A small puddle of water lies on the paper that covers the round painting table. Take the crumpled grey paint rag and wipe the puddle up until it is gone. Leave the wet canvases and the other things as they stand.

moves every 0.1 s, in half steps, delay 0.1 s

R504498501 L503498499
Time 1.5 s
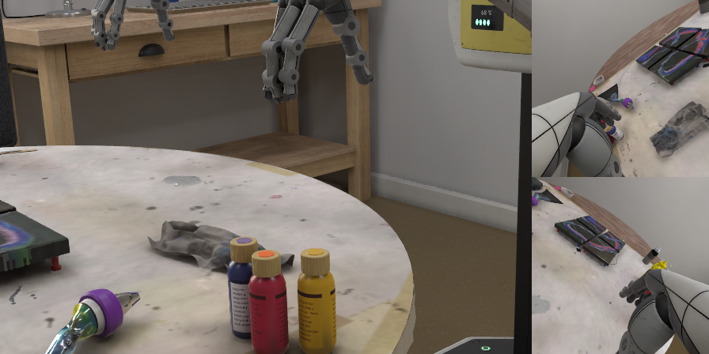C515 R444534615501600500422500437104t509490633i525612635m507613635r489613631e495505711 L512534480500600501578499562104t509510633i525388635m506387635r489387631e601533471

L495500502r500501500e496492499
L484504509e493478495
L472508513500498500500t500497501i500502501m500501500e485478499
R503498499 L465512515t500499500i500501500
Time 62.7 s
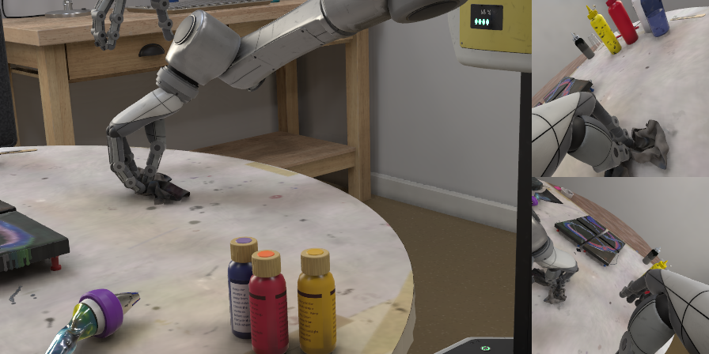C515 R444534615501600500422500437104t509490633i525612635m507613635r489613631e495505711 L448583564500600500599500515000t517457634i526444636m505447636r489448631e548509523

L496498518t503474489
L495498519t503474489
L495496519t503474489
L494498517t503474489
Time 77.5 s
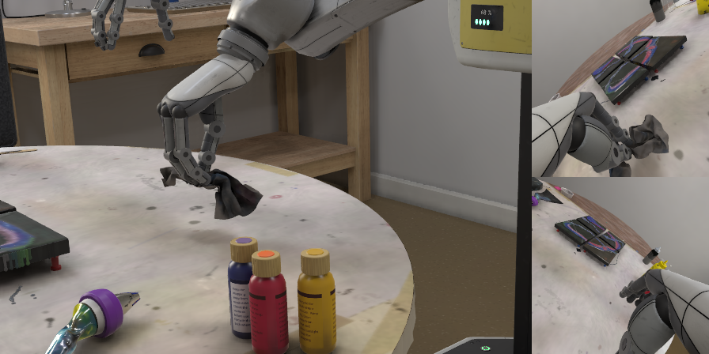C515 R444534615501600500422500437104t509490633i525612635m507613635r489613631e495505711 L475566507500600501586500550000t517457634i526444636m505447636r489448631e575493481

L518512447500488500500t503474489e516506487
L519518449500488500500t503474489
L519524456500490500500t503474489
L516530463500490500500t503474488
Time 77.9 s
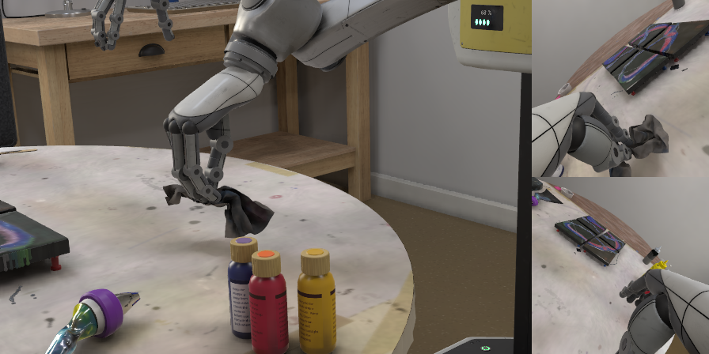C515 R444534615501600500422500437104t509490633i525612635m507613635r489613631e495505711 L478569496500600500582500557000t517457634i526444636m505447636r489448631e579494478

L510536474500490500500t503474488
L506538483499492502500t503474488
L505536491499492502500t503474489
L507532494500492500500t503474489
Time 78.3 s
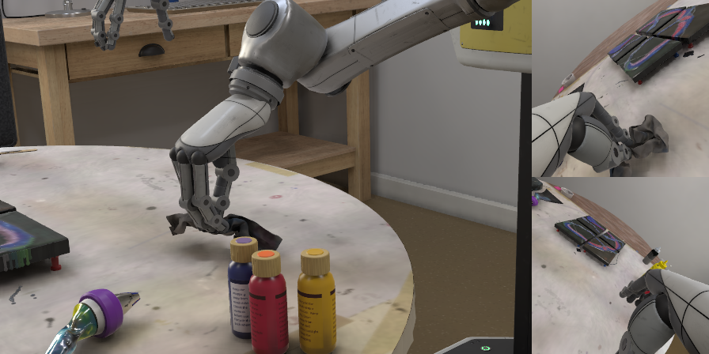C515 R444534615501600500422500437104t509490633i525612635m507613635r489613631e495505711 L479577491500600500578500562000t517457634i526444636m505447636r489448631e580499477

L505526498500494500500t503474489e491516507
L504518500t503474489
Lt503474488
Lt503474488
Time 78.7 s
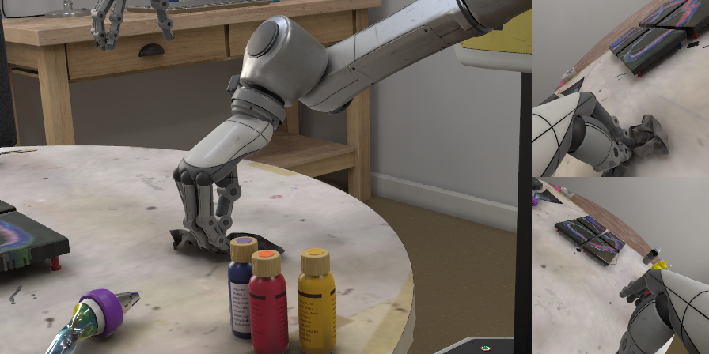C515 R444534615501600500422500437104t509490633i525612635m507613635r489613631e495505711 L480582491500600500576500565000t517457634i526444636m505447636r489448631e580503477

Lt503474488
Lt503474489
Lt503474489
L502498501500498500500t503474489
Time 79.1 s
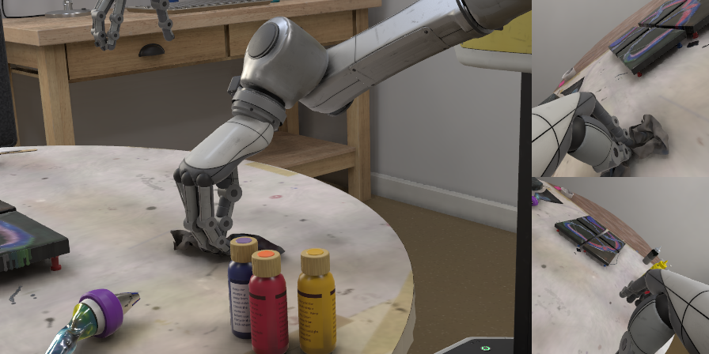C515 R444534615501600500422500437104t509490633i525612635m507613635r489613631e495505711 L480582491500600500576500565000t517457634i526444636m505447636r489448631e580503477

Lt503474488
Lt503474488
Lt503474488
Lt503474489
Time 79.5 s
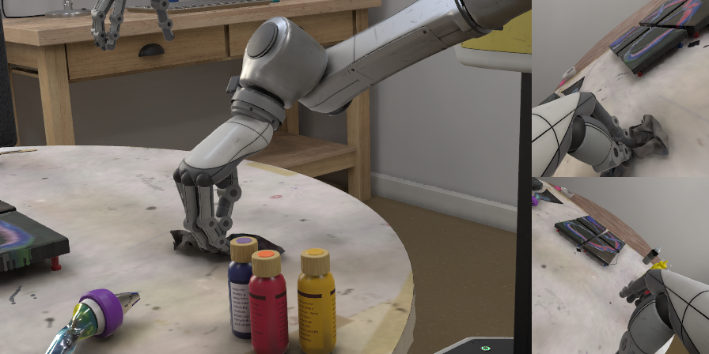C515 R444534615501600500422500437104t509490633i525612635m507613635r489613631e495505711 L480582491500600500576500565000t517457634i526444636m505447636r489448631e579503477

Lt503474489
Lt503474489
Lt503474488
Lt503474488
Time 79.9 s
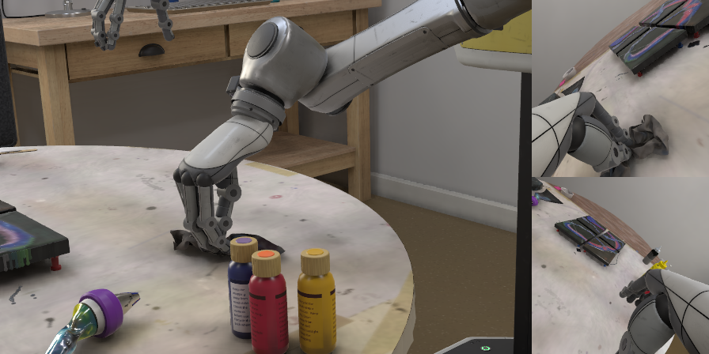C515 R444534615501600500422500437104t509490633i525612635m507613635r489613631e495505711 L480582491500600500576500565000t517457634i526444636m505447636r489448631e579503477

Lt503474488
Lt503474489
Lt503474489
Lt503474489
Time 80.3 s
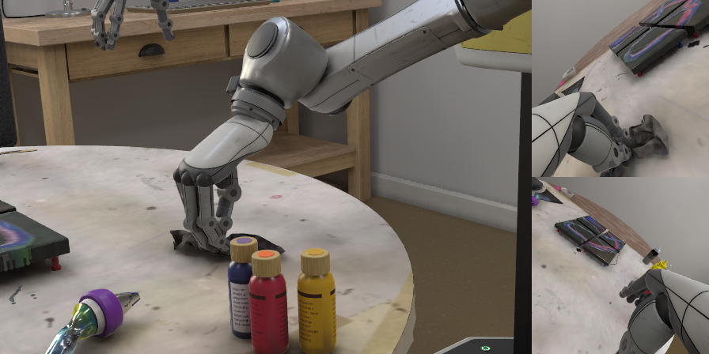C515 R444534615501600500422500437104t509490633i525612635m507613635r489613631e495505711 L480582491500600500576500565000t517457634i526444636m505447636r489448631e579503477

Lt503474489
Lt503474488
Lt503474488
Lt503474488
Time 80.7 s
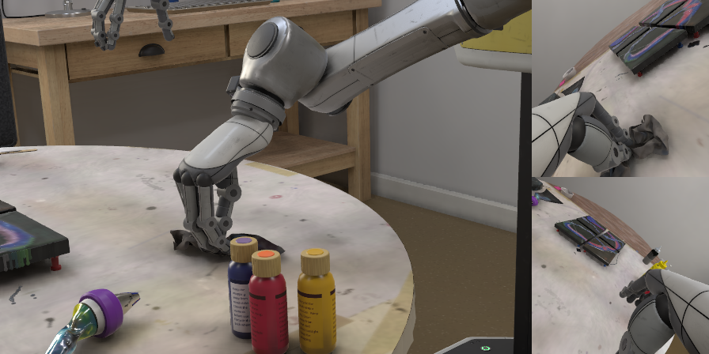C515 R444534615501600500422500437104t509490633i525612635m507613635r489613631e495505711 L480582491500600500576500565000t517457634i526444636m505447636r489448631e579503477

Lt503474489
Lt503474489
Lt503474489
Lt503474488
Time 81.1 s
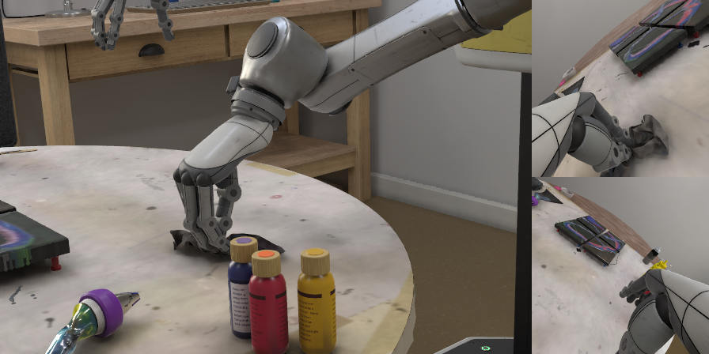C515 R444534615501600500422500437104t509490633i525612635m507613635r489613631e495505711 L480582491500600500576500565000t517457634i526444636m505447636r489448631e579503477

Lt503474488
Lt503474488
Lt503474489
Lt503474489
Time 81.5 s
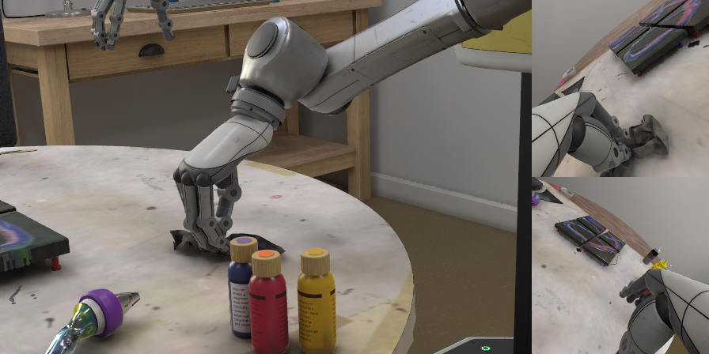C515 R444534615501600500422500437104t509490633i525612635m507613635r489613631e495505711 L480582491500600500576500565000t517457634i526444636m505447636r489448631e579503477

Lt503474489
Lt503474488
Lt503474488
Lt503474488
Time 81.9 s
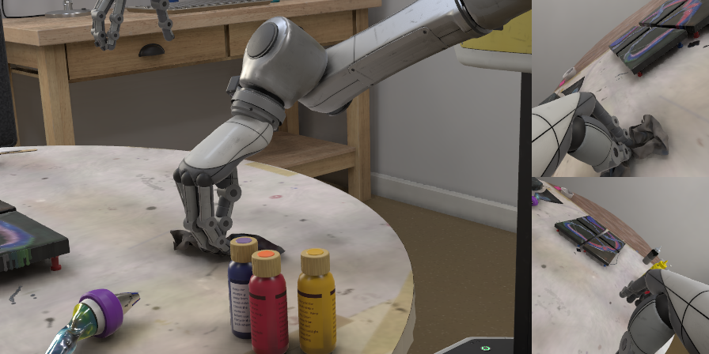C515 R444534615501600500422500437104t509490633i525612635m507613635r489613631e495505711 L480582491500600500576500565000t517457634i526444636m505447636r489448631e579503477

Lt503474489
Lt503474489
Lt503474489
Lt503474489
